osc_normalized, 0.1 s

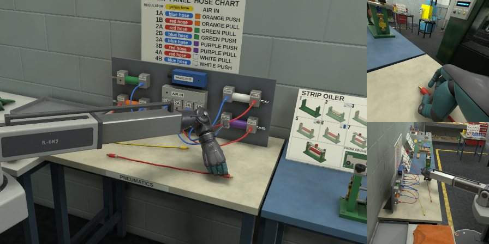R 699 -476 14, 28 -29 -91, -80 -60 -5, 6, tips 18 30 103, 18 65 105, 6 36 87, -8 32 78, -18 32 70. Base. Camera -445 -954 719, 80 47 -38, 52 -85 4

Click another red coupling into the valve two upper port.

[-0.001, 0.000, -0.040, 0.000, 0.000, 0.000, 0.88, 0.000, 0.000, 0.000, 0.000, 0.000, 0.000, 0.000, 0.000, 0.000, 0.000, 0.000, 0.000, 0.000, 0.000, 0.000, 0.000, 0.000, 0.000]
